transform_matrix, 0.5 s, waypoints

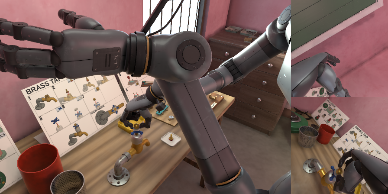R 549 -81 172, -1 2 -100, 99 -11 -1, 11, tips 17 27 107, 26 65 109, 6 44 74, -13 40 66. L 621 244 625, 93 -33 17, -33 -94 -2, 96, tips 17 13 122, 29 -106 123, 6 -107 125, -18 -107 121. Base. Camera 408 544 721, 14 -82 -55, -98 -17 0
right matrix: 0.112 0.994 -0.008 0.549 0.994 -0.112 0.017 -0.081 0.016 -0.010 -1.000 0.172; gripper: 0.011; thumb: 0.017 0.027 0.107; index: 0.026 0.065 0.109; middle: 0.006 0.044 0.074; ring: -0.013 0.040 0.066
left matrix: -0.168 -0.331 0.929 0.621 0.040 -0.943 -0.329 0.244 0.985 -0.018 0.172 0.625; gripper: 0.096; thumb: 0.017 0.013 0.122; index: 0.029 -0.106 0.123; middle: 0.006 -0.107 0.125; ring: -0.018 -0.107 0.121
base: 0.000 0.000 0.000

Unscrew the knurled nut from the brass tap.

right matrix: 0.706 0.708 0.002 0.548 0.708 -0.706 0.003 -0.081 0.004 -0.001 -1.000 0.172; gripper: 0.004; thumb: 0.017 0.030 0.107; index: 0.024 0.057 0.109
left matrix: -0.168 -0.332 0.928 0.622 0.041 -0.943 -0.330 0.244 0.985 -0.018 0.172 0.625
